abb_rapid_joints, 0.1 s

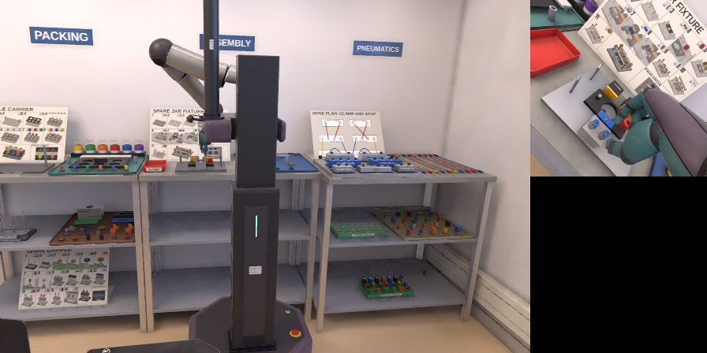R joints -84 70 -53 133 155 43 -100, 391 183 101, 3 1 -100, 96 27 3, 14, tips 15 27 124, 18 67 126, 6 44 70, -10 41 62, -21 39 57. Torso joints 838. Base. Camera -1489 186 472, 96 -15 -25, -15 -99 3
MoveAbsJ [-83.8,70.2,-52.6,133.0,154.7,43.1,-100.5], vmax, fine, tool0;
g_MoveTo 13.7;
Set_thumb [15.1,26.6,124.4];
Set_index [17.6,66.6,125.5];
Set_middle [6.1,44.0,69.9];
Set_ring [-10.0,41.1,61.8];
Set_little [-21.2,39.3,56.7];
Set_torso [838.5];
Set_base [0.0,0.0,0.0];

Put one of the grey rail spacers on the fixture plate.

MoveAbsJ [-83.9,66.9,-54.2,134.0,151.7,41.8,-100.6], vmax, fine, tool0;
g_MoveTo 13.2;
Set_thumb [15.2,26.7,124.5];
Set_index [16.4,66.9,125.6];
Set_middle [6.1,43.0,73.9];
Set_ring [-10.0,41.1,63.8];
Set_little [-21.2,39.3,58.7];
